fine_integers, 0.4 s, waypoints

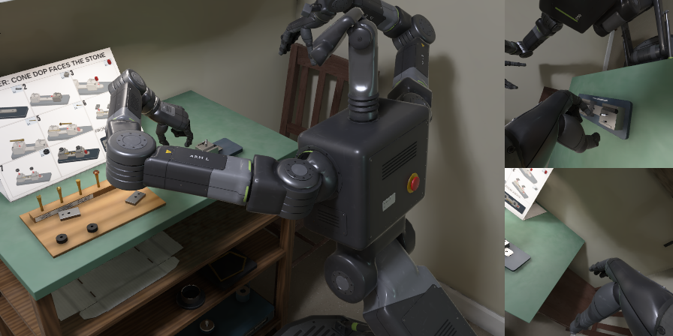R 432 -235 254, 0 0 -100, 100 0 0, 96, tips 15 -12 123, 21 106 124, 4 106 125, -13 107 122, -28 104 102. L 523 156 83, 24 -22 -95, 67 74 0, 24, tips 15 -21 124, 15 -75 126, 6 -44 75, -10 -40 66, -21 -39 60. Camera -457 897 810, 57 -61 -55, -72 -69 2
43161,-23493,25410,-22195,-22220,15,9600,1496,-1195,12309,2111,10564,12424,395,10622,12531,-1255,10668,12163,-2816,10435,10223,52278,15591,8266,10137,26388,-1661,2416,1515,-2061,12430,1550,-7548,12551,638,-4405,7452,-985,-4030,6596,-2129,-3945,5968

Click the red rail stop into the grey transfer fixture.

43111,-23473,25327,-22211,-22214,16,9600,1493,-1193,12310,2113,10562,12425,393,10620,12531,-1256,10666,12164,-2816,10434,10224,53824,21547,8701,1739,28276,-206,1706,1508,-2487,12409,1459,-6790,12524,640,-4301,7447,-985,-4030,6696,-2129,-3845,5968
